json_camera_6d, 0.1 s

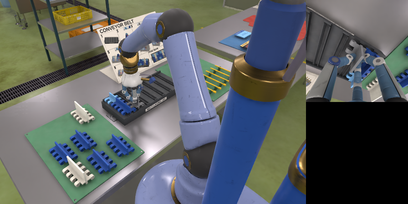R -85 -13 1059, 4 77 64, -72 47 -52, 1, tips 0 -10 146, 5 6 144, -5 6 145. Base. Camera 725, 0 -78 -62
{"arm": {"position": [-0.085, -0.013, 1.059], "rotation": [0.698, 0.438, -0.566, -0.715, 0.466, -0.521], "gripper": 0.001, "thumb": [0.000, -0.010, 0.146], "index": [0.005, 0.006, 0.144], "middle": [-0.005, 0.006, 0.145]}, "base": [0.000, 0.000, 0.000]}

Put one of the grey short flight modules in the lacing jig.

{"arm": {"position": [-0.085, -0.011, 1.060], "rotation": [0.698, 0.439, -0.566, -0.715, 0.466, -0.521], "gripper": 0.016, "thumb": [0.000, 0.011, 0.133], "index": [-0.014, -0.009, 0.128], "middle": [0.016, -0.010, 0.126]}, "base": [0.000, 0.000, 0.000]}
